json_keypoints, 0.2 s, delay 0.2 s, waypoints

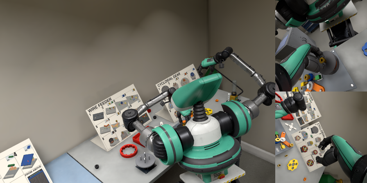R 487 -318 336, 31 -7 -95, 65 74 16, 32, tips 15 23 124, 24 70 125, 6 70 125, -10 40 66, -22 39 60. L 358 -69 113, -1 -1 -100, 93 37 -1, 17, tips 15 -31 124, 23 -63 125, 6 -63 125, -10 -42 56, -22 -42 51. Base. Camera -912 659 1169, 83 -29 -48, -39 -91 -12
{"right": {"points": [449.1, -310.2, 449.9, 469.9, -337.7, 332.0, 503.7, -299.1, 340.5], "thumb": [14.9, 23.2, 123.9], "index": [24.2, 69.9, 124.8], "middle": [6.2, 70.4, 125.1], "ring": [-9.7, 40.1, 66.1], "little": [-21.6, 39.3, 59.7]}, "left": {"points": [359.2, -67.6, 232.6, 375.5, -62.1, 112.4, 341.2, -75.8, 112.9], "thumb": [15.2, -31.2, 124.1], "index": [23.3, -63.2, 125.2], "middle": [5.9, -63.1, 124.6], "ring": [-10.1, -42.5, 56.1], "little": [-21.8, -41.6, 51.0]}, "base": [0.0, 0.0, 0.000]}

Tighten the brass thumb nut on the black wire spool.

{"right": {"points": [448.3, -309.0, 450.0, 468.7, -336.8, 332.1, 502.7, -298.1, 340.4], "thumb": [14.8, 22.4, 123.8], "middle": [6.1, 70.3, 125.1], "ring": [-10.0, 39.4, 64.6], "little": [-21.6, 38.7, 59.9]}, "left": {"points": [358.1, -67.9, 232.5, 376.6, -72.7, 112.5, 338.2, -64.6, 112.6], "thumb": [15.1, -30.0, 124.1], "index": [23.4, -65.0, 125.1], "middle": [5.9, -63.9, 124.5], "ring": [-9.7, -41.1, 57.5], "little": [-21.2, -40.8, 51.3]}, "base": [0.0, 0.5, -0.001]}
